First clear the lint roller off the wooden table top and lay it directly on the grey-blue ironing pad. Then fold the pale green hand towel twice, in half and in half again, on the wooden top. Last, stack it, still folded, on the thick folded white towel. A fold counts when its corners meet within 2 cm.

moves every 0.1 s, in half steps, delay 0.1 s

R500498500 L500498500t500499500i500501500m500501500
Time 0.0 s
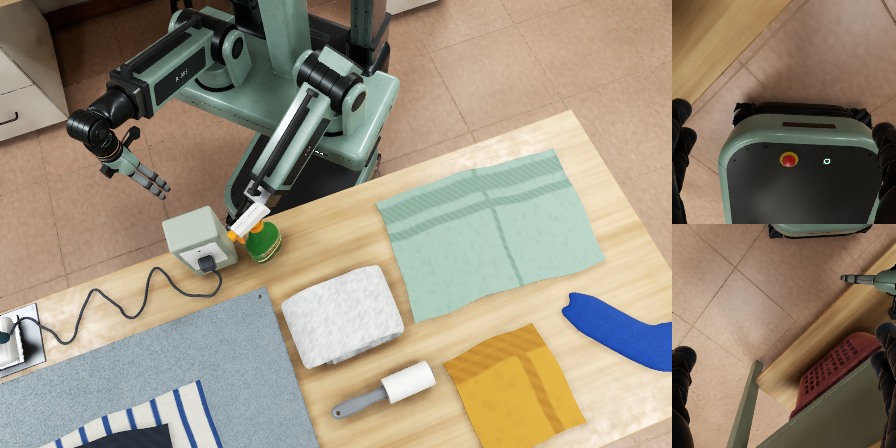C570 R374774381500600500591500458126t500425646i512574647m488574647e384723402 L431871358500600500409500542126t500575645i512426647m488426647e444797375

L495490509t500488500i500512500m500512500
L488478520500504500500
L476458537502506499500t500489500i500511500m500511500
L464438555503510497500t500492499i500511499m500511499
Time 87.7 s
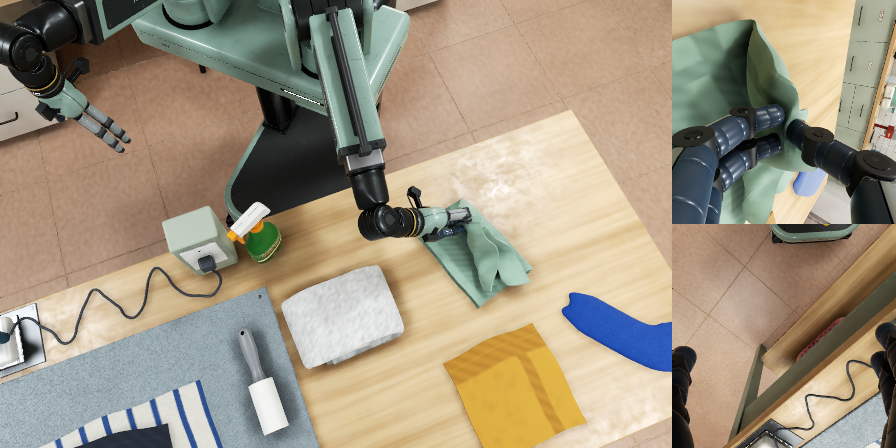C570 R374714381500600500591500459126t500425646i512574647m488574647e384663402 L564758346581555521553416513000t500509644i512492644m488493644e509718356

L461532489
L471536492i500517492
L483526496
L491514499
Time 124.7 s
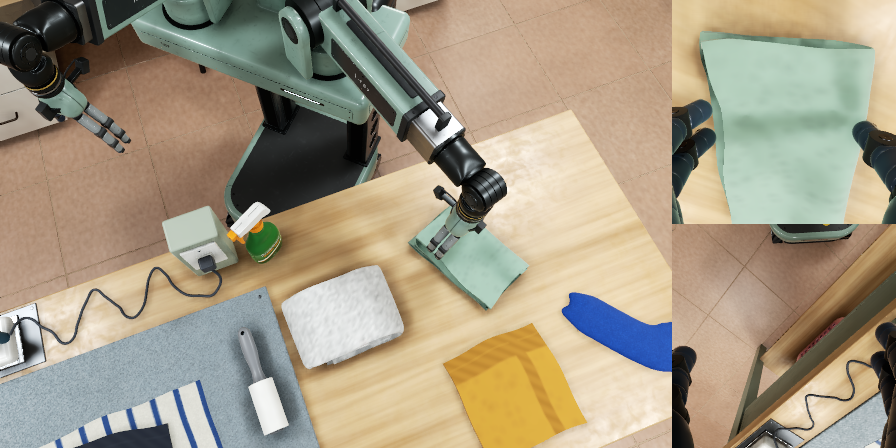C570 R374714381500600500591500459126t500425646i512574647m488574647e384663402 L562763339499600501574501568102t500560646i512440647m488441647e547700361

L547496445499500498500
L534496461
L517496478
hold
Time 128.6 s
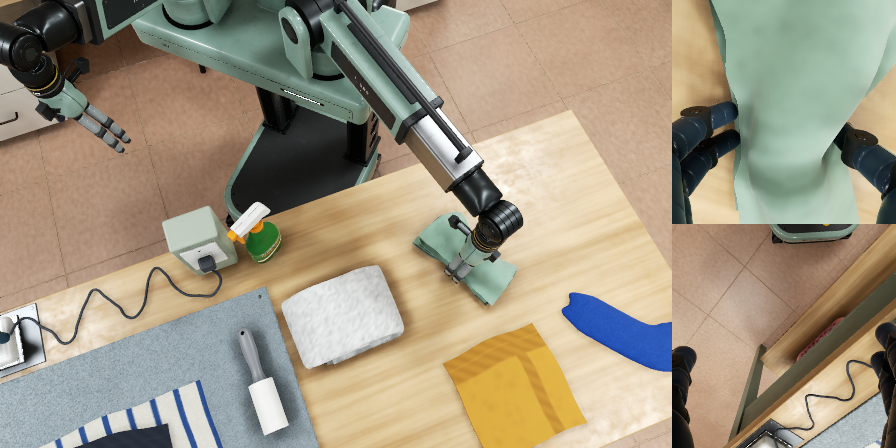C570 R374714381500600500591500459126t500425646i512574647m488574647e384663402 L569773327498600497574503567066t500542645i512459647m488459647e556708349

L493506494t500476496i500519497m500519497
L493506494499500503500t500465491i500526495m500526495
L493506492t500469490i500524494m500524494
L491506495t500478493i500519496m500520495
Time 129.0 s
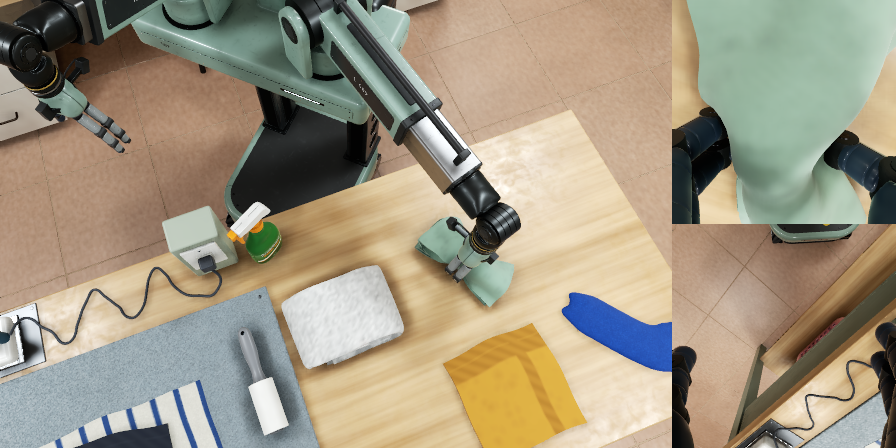C570 R374714381500600500591500459126t500425646i512574647m488574647e384663402 L568774327497600498574504567028t500521642i512476644m488475644e555709348

L491504495498500501500t500488497i500512498m500513498
L491506495t500494500i500506501m500508500
L493508494t500496501i500504501m500506500
L493508492499500503500t500496500
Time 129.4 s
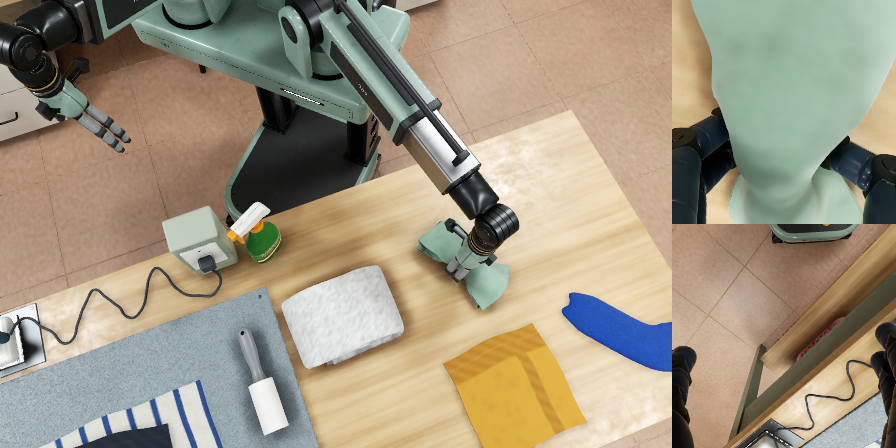C570 R374714381500600500591500459126t500425646i512574647m488574647e384663402 L567774326497600497574504567022t500519642i512481645m488479645e554709348

L491510493t500493499i500506499m500508498
L491510493t500488497i500510497m500512497
L491510493499500503500t500485495i500512496m500514496
Lt500477491i500518494m500520493
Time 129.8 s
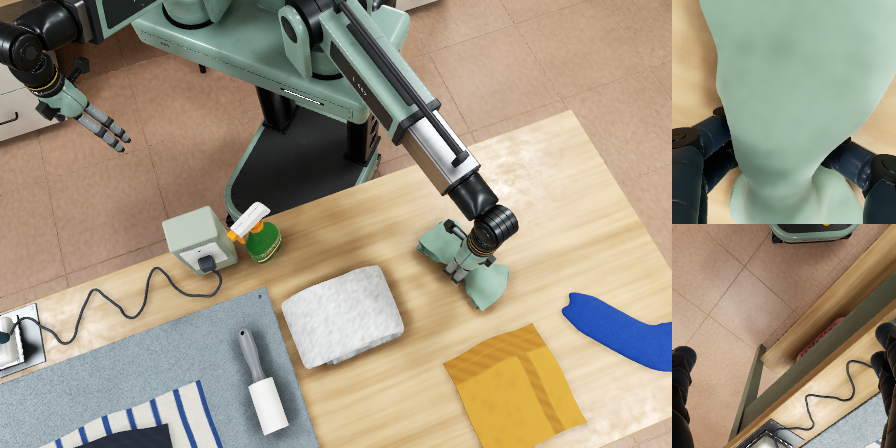C570 R374714381500600500591500459126t500425646i512574647m488574647e384663402 L566774325496600496574505567022t500520643i512482645m488479646e554710347

Lt500476490i500518493m500521492
Li500518493
Lt500477490
Li500518493m500521492
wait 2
L497492497
L497472497
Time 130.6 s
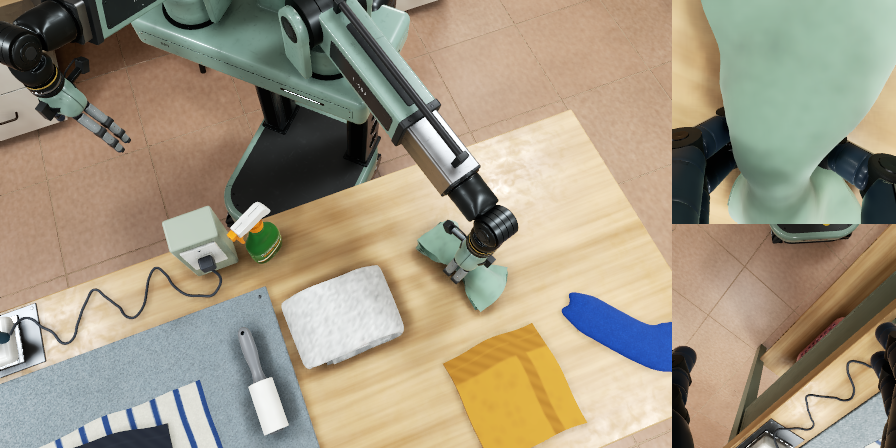C570 R374714381500600500591500459126t500425646i512574647m488574647e384663402 L566774325496600496574506567018t500517642i512484645m488481645e554710347

L497450497
L497432499t500477489i500518493
L498422501
L498420501
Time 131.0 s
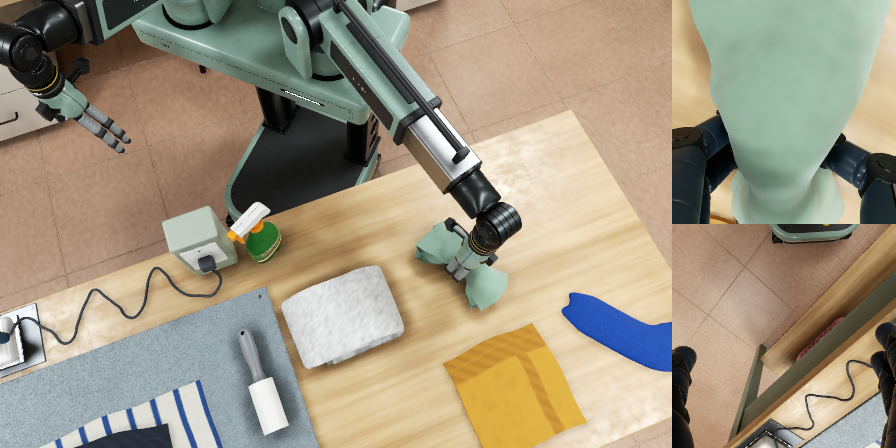C570 R374714381500600500591500458126t500425646i512574647m488574647e384663402 L566768324496600496574506567017t500517643i512484645m488482645e554704347

L500430500
L500442500
L500464500
hold
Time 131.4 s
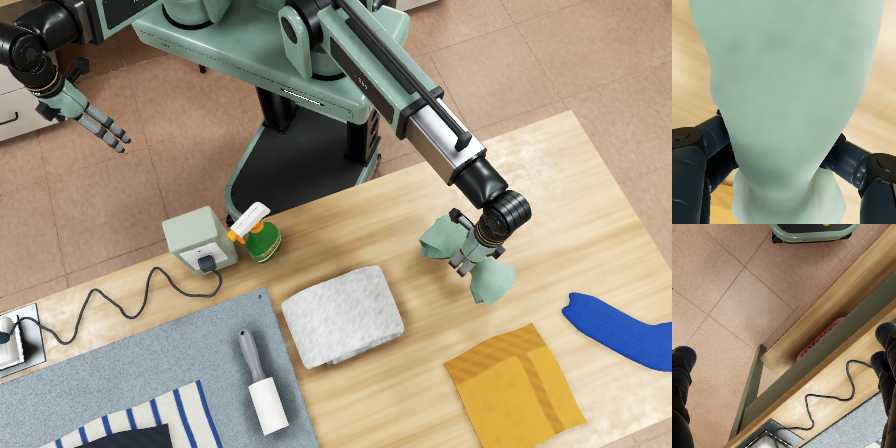C570 R374714381500600500591500459126t500425646i512574647m488574647e384663402 L566756324496600496574506567017t500517643i512484645m488481645e554694348

hold
hold
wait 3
L486492493500494500500
L471486486500486500500
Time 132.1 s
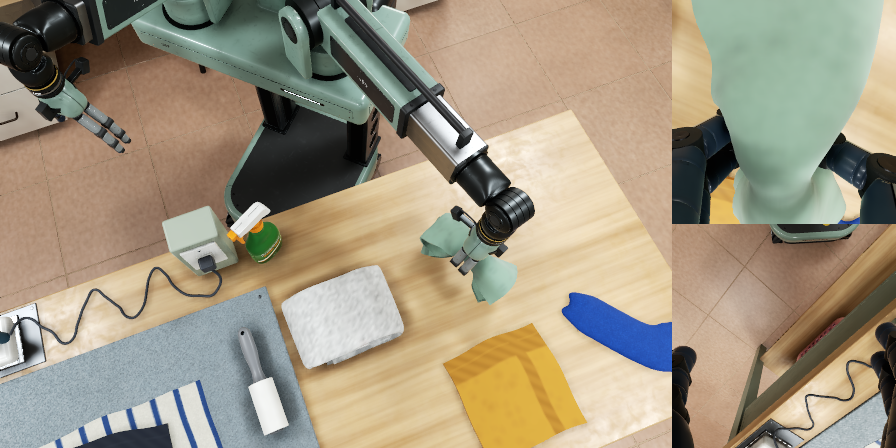C570 R374714381500600500591500459126t500425646i512574647m488574647e384663402 L566753325495600496574506567017t500517643i512484645m488481645e554693347

L449478475500476500500
L435474465500468500500
L421472458500462500500
L415472454500458500500
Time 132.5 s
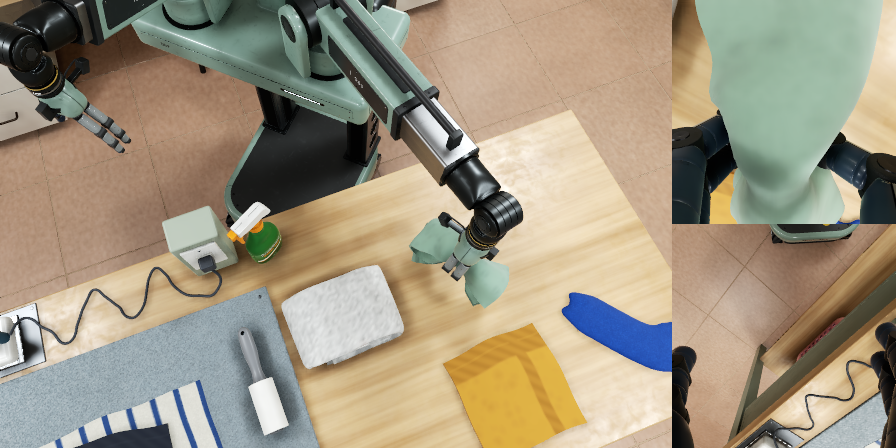C570 R374714381500600500591500459126t500425646i512574647m488574647e384663402 L559751321496600496565506576017t500517643i512484645m488482645e548690345

L413478455500456500500
L416482456498454501500
L419490457498456501500
L421494458498456501500
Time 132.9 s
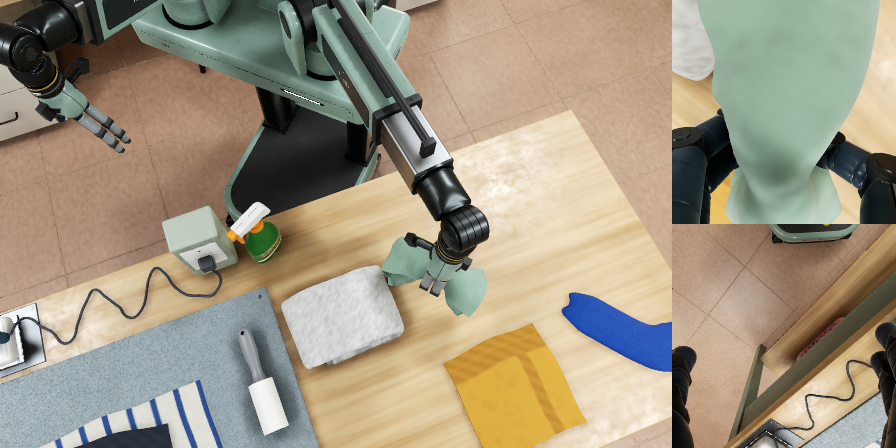C570 R374714381500600500591500459126t500425646i512574647m488574647e384663402 L545747313498600495545506589016t500517643i512484645m488482645e535687339

L419498457500456500500
L419500457501454502500
L417502458501454502500t500477489
L419502457500454500500
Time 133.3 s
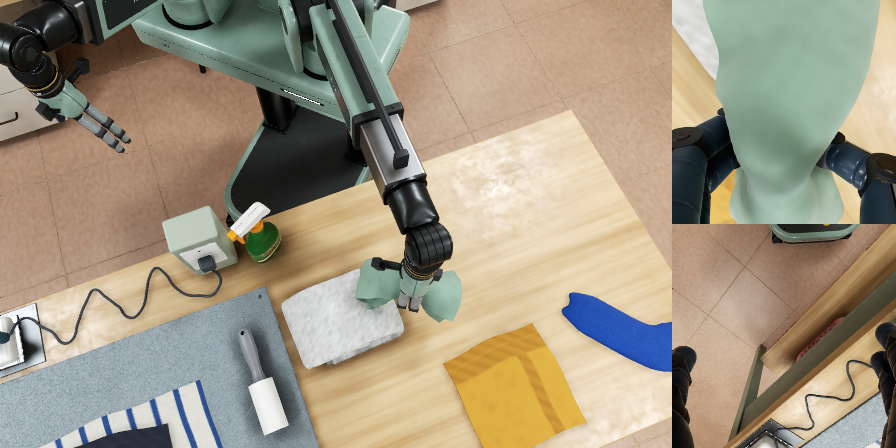C570 R374714381500600500591500459126t500425646i512574647m488574647e384663402 L531747306499600494520506598016t500516643i512484645m488482645e524687333

L417502458500456500500i500518493
L419500457498456501500m500521492
L419502457498456501500
L421504458498456501500
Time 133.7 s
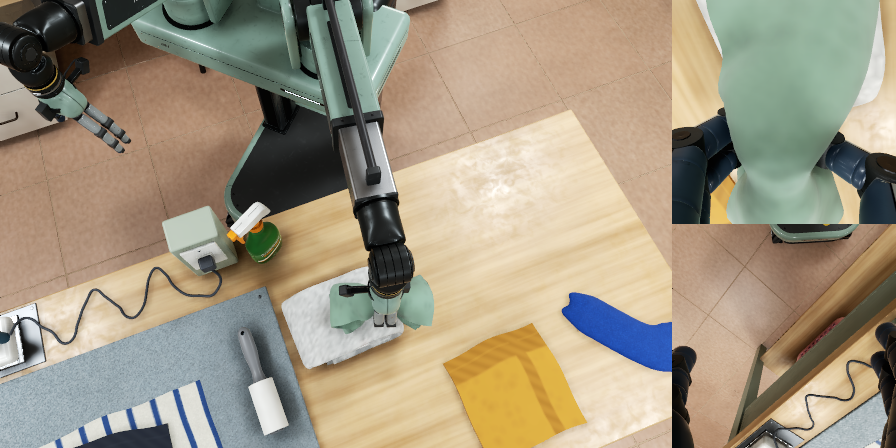C570 R374714381500600500591500459126t500425646i512574647m488574647e384663402 L517747298501600494495506600016t500516643i512484645m488482645e512688326

L435510465500460500500
L449514475500466500500t500477489
L466524483
L476534488499488503500
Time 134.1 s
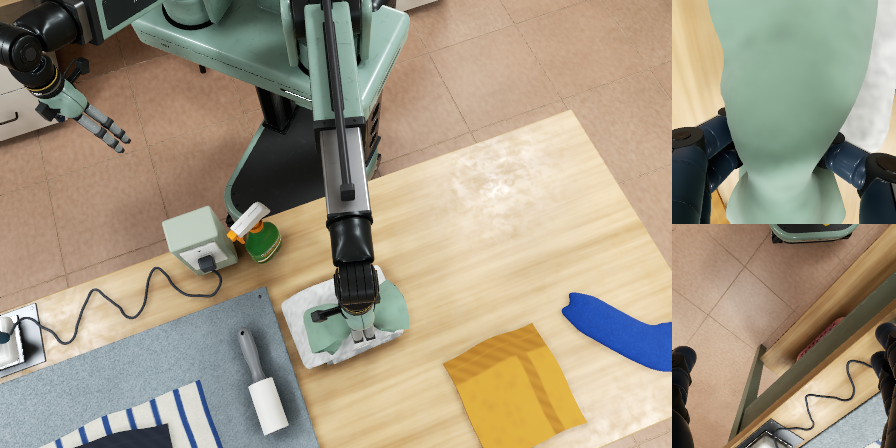C570 R374714381500600500591500459126t500425646i512574647m488574647e384663402 L505749292502600494472506596016t500516643i512485645m488482645e502689320

L486544493
L492548497
L497548499
L498542501
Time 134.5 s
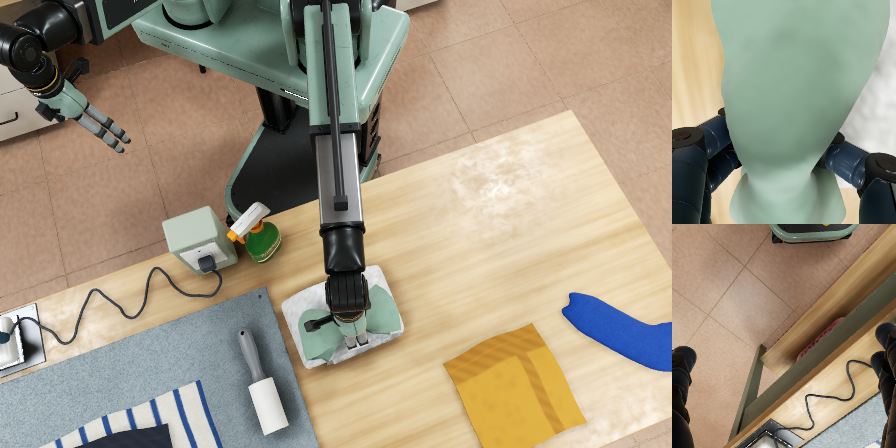C570 R374714381500600500591500459126t500425646i512574647m488574647e384663402 L502756290502600494467506594015t500516643i512485645m488482645e499695319

L500528500
Li500518493
L497516499
hold
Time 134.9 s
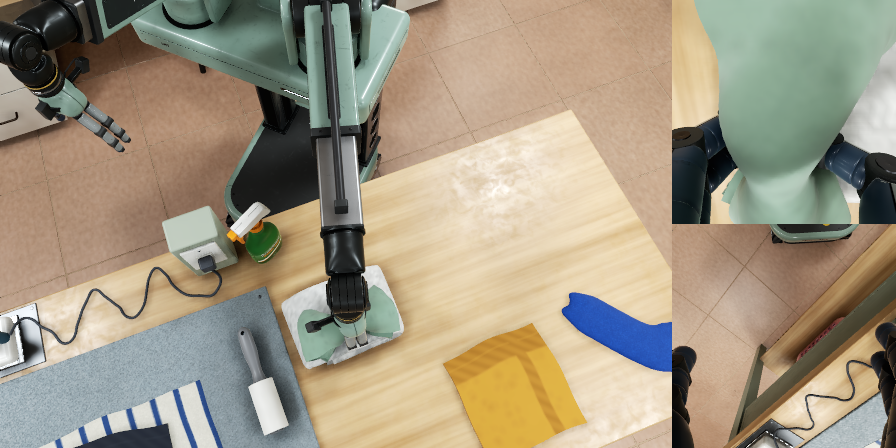C570 R374714381500600500591500459126t500425646i512574647m488574647e384663402 L502760290502600493467507594014t500515642i512485644m488482645e500698319

hold
L497500499
L497488499502500499500
L497486499t500485494i500512496m500515495
L497490503t500500501i500499500m500502499
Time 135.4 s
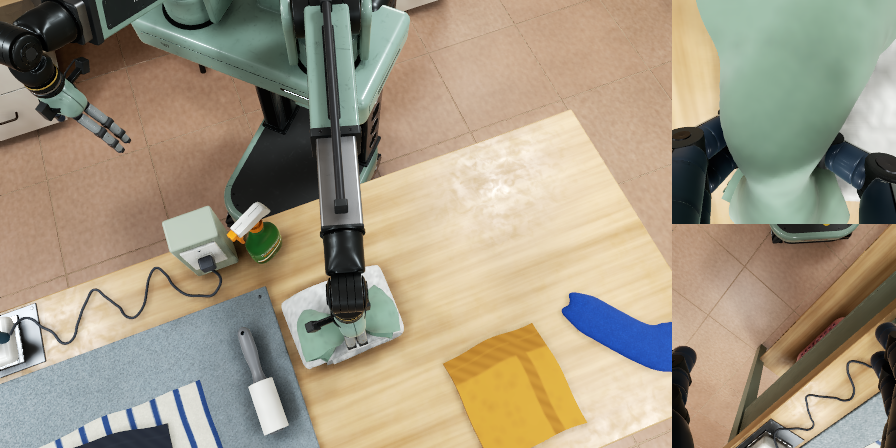C570 R374714381500600500591500459126t500425646i512574647m488574647e384663402 L502759290502600494467506594015t500516643i512485645m488482645e499698319

L498494505t500510503i500490502m500493501
L497496508t500511502i500490501m500493500
Lt500513501i500488501m500490500
L496498506t500509500i500491500
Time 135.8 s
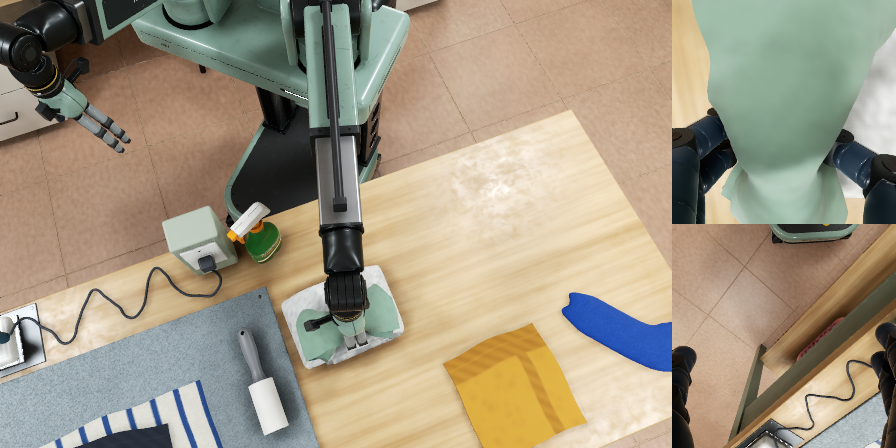C570 R374714381500600500591500459126t500425646i512574647m488574647e384663402 L501758291502600494467506594034t500526646i512475647m488474646e499697319

L498498505t500511500i500492500m500490500
L497498508t500506500i500494500m500492500
L498498507t500503500m500496500
L497498508t500503500i500495500m500496500
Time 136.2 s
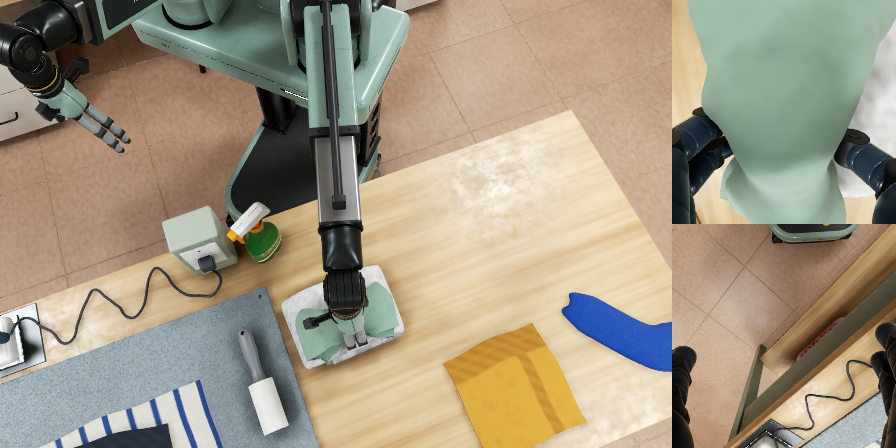C570 R374714381500600500591500459126t500425646i512574647m488574647e384663402 L501758292502600494467506594054t500537646i512466647m488464646e499696320

Lm500498500
L496500506t500505500i500494500m500496500
L498500505
L497500508t500505500i500494500m500495500
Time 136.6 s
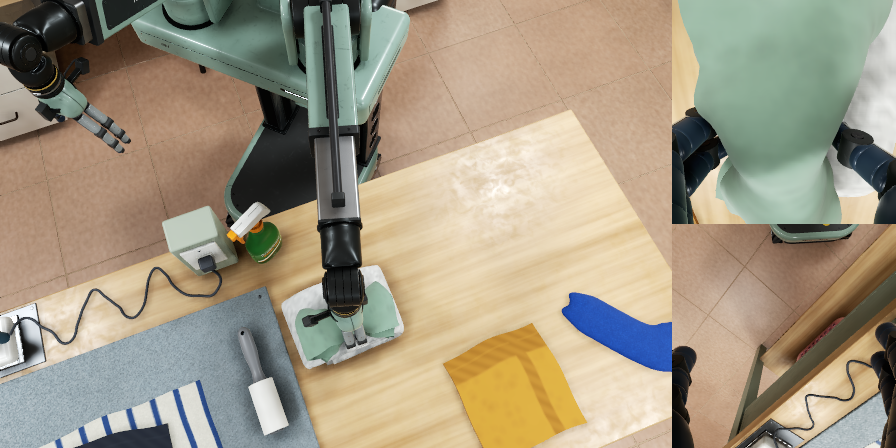C570 R374714381500600500591500459126t500425646i512574647m488574647e384663402 L501758293502600494467506594061t500540646i512461647m488461646e498696322

L498498507t500504500m500496500
L497498508t500505500i500495500m500494500
Lt500504500i500496500
L498498505t500505500i500495500m500494500
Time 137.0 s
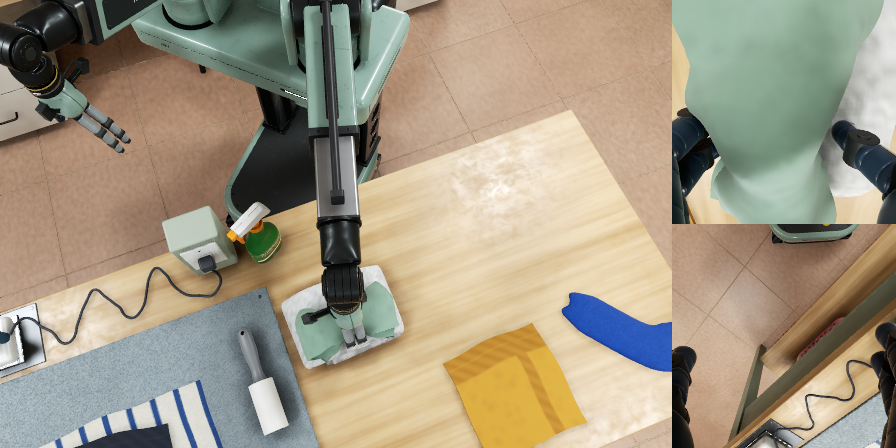C570 R374714381500600500591500459126t500425646i512574647m488574647e384663402 L500758294502600494467506594071t500545646i512456647m488456646e498697323

L498498505t500505500i500495500
L497498508t500506500i500494500m500495500
Lt500505500i500495500m500496500
L496498506t500505500i500495500m500495500
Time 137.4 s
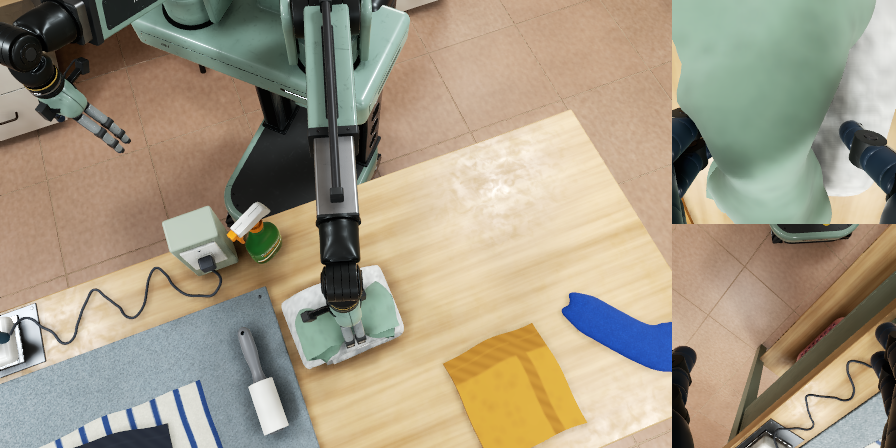C570 R374714381500600500591500459126t500425646i512574647m488574647e384663402 L500758295502600494467506594083t500551646i512450647m488451647e498696324

L498498505t500504500i500495500m500495500
L498500507t500504500m500496500
L498500507t500505500i500495500m500495500
L498500507m500496500
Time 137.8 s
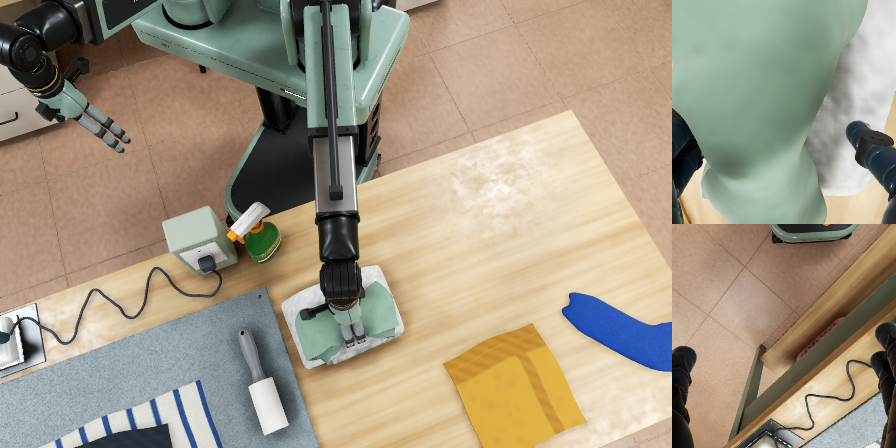C570 R374714381500600500591500459126t500425646i512574647m488574647e384663402 L500758296502600494467506594093t500556646i512445647m488446647e497696325

L496498506t500505500i500495500m500495500
L496498506t500504500i500496500m500496500
L496498506t500506500i500494500m500494500
L498498507
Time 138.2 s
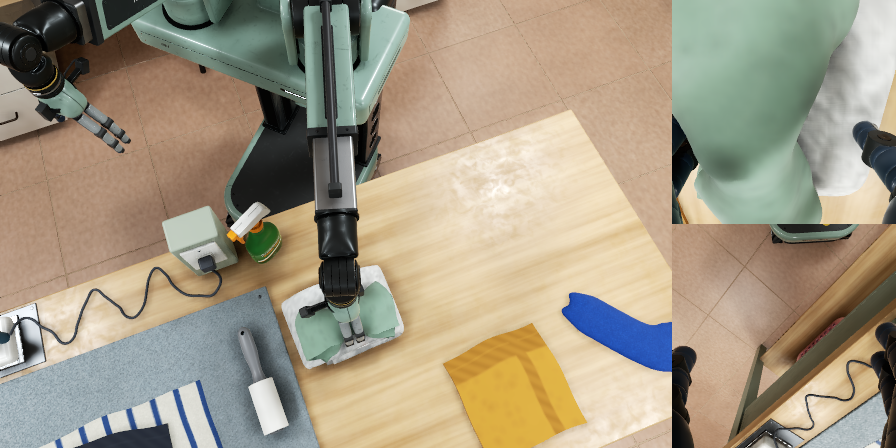C570 R374714381500600500591500459126t500425646i512574647m488574647e384663402 L499758297502600494467506594103t500561646i512440647m488440647e497697326

L498498507t500506500i500494500m500494500
L498498507
L498498505t500505500i500495500m500495500
L496498506t500504500i500496500m500496500
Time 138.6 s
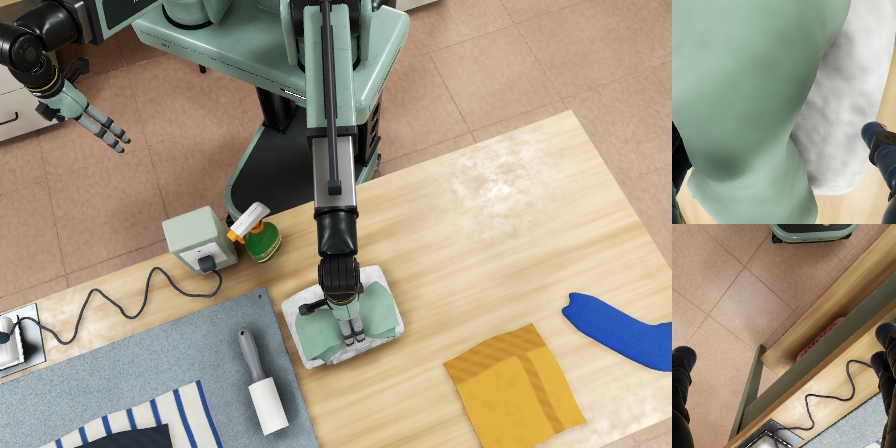C570 R374714381500600500591500459126t500425646i512574647m488574647e384663402 L499758298502600494467506594116t500567646i512434647m488434647e497696327

L496498506t500505500i500495500m500495500
L498498507t500504500i500496500m500496500
L498498505t500504500i500496500m500496500
L498500505
